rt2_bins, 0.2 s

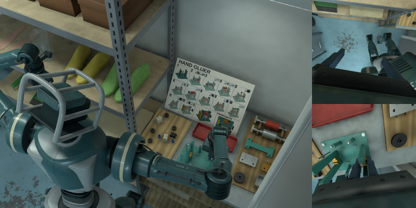R 296 -510 102, 0 0 -100, -21 -98 0, 19. L 229 221 432, 0 0 -100, -34 -94 0, 110. Base. Camera -451 -490 1421, 59 20 -79, 29 -96 -2

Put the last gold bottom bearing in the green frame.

0 128 129 124 128 128 128 221 128 128 128 128 128 128 0 128 128 128
